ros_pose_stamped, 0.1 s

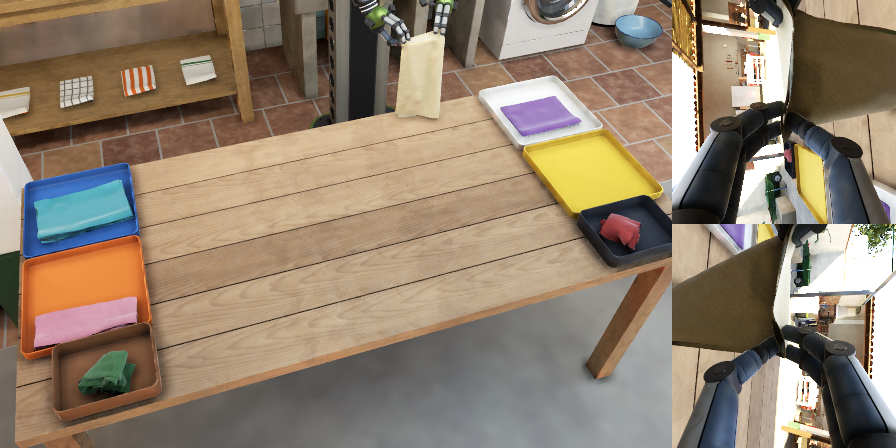R 501 -62 288, 82 50 -29, 25 15 96, 0, tips 0 -11 145, 12 5 147, -12 4 147. L 497 64 291, 83 -48 -29, -25 14 -96, 0, tips 0 9 146, 12 -6 147, -12 -5 147. Base. Camera 2161 -784 1393, -64 19 -74, 29 96 0
right_pose: {position: {x: 0.5009, y: -0.0624, z: 0.2879}, orientation: {x: 0.391, y: 0.701, z: 0.521, w: 0.291}}
right_gripper: {position: 0.0000}
right_thumb: {thumb_x: 0.0000, thumb_y: -0.0105, thumb_z: 0.1454}
right_index: {index_x: 0.0115, index_y: 0.0054, index_z: 0.1471}
right_middle: {middle_x: -0.0115, middle_y: 0.0043, middle_z: 0.1471}
left_pose: {position: {x: 0.4971, y: 0.0641, z: 0.2912}, orientation: {x: -0.403, y: 0.694, z: -0.517, w: 0.299}}
left_gripper: {position: 0.0000}
left_thumb: {thumb_x: 0.0000, thumb_y: 0.0094, thumb_z: 0.1455}
left_index: {index_x: 0.0115, index_y: -0.0064, index_z: 0.1469}
left_middle: {middle_x: -0.0115, middle_y: -0.0049, middle_z: 0.1469}
base: {forward: 0.0000, left: 0.0000, turn_left: 0.000}

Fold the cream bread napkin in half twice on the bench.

right_pose: {position: {x: 0.4903, y: -0.0620, z: 0.3144}, orientation: {x: 0.382, y: 0.691, z: 0.538, w: 0.297}}
right_gripper: {position: 0.0003}
right_thumb: {thumb_x: 0.0000, thumb_y: -0.0028, thumb_z: 0.1423}
right_index: {index_x: 0.0115, index_y: -0.0018, index_z: 0.1442}
right_middle: {middle_x: -0.0115, middle_y: -0.0019, middle_z: 0.1445}
left_pose: {position: {x: 0.4872, y: 0.0642, z: 0.3188}, orientation: {x: -0.395, y: 0.682, z: -0.533, w: 0.309}}
left_thumb: {thumb_x: 0.0000, thumb_y: 0.0058, thumb_z: 0.1442}
left_index: {index_x: 0.0115, index_y: -0.0028, index_z: 0.1456}
left_middle: {middle_x: -0.0115, middle_y: -0.0017, middle_z: 0.1457}
base: {forward: 0.0000, left: 0.0002, turn_left: 0.000}
